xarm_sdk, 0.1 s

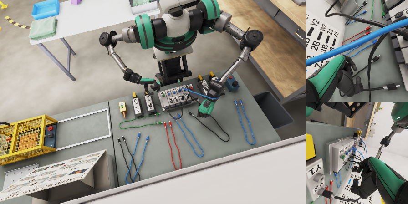R 338 -228 142, 86 24 -46, -27 96 0, 11, tips 18 29 106, 17 65 107, 7 43 74, -10 40 66, -21 39 59. L 535 40 70, 13 17 -98, -53 84 8, 11, tips 18 -28 106, 17 -66 108, 7 -43 74, -10 -40 66, -21 -39 60. Base. Camera 832 -292 992, -46 3 -89, 25 96 -9
right.set_servo_cartesian([338.4, -228.0, 142.1, -180.0, 62.7, -164.6])
right.set_gripper_position(94)
right.move_thumb(17.8, 28.9, 106.3)
right.move_index(17.5, 65.4, 107.3)
right.move_middle(6.5, 43.5, 74.1)
right.move_ring(-9.9, 40.3, 65.9)
right.move_little(-21.1, 38.7, 59.5)
left.set_servo_cartesian([535.1, 40.2, 69.6, 175.2, 11.5, -148.8])
left.set_gripper_position(99)
left.move_thumb(17.9, -28.3, 106.4)
left.move_index(17.5, -65.6, 107.6)
left.move_middle(6.6, -43.3, 74.3)
left.move_ring(-10.0, -39.8, 66.2)
left.move_little(-21.2, -38.7, 59.8)
base.move(0.0, 0.0, 0.0)

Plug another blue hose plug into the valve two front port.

right.set_servo_cartesian([339.3, -228.2, 141.7, -180.0, 62.6, -164.6])
right.set_gripper_position(97)
right.move_thumb(17.5, 28.1, 106.3)
right.move_index(17.4, 65.5, 107.1)
right.move_middle(6.5, 43.5, 73.8)
right.move_ring(-9.9, 40.3, 65.4)
right.move_little(-20.5, 38.8, 58.8)
left.set_servo_cartesian([536.5, 44.7, 72.3, 173.1, 10.8, -149.8])
left.set_gripper_position(101)
left.move_index(18.0, -65.8, 107.5)
left.move_middle(6.6, -43.4, 74.4)
left.move_ring(-10.0, -40.3, 65.9)
left.move_little(-21.0, -38.8, 59.9)
base.move(-0.2, 0.0, 0.0)
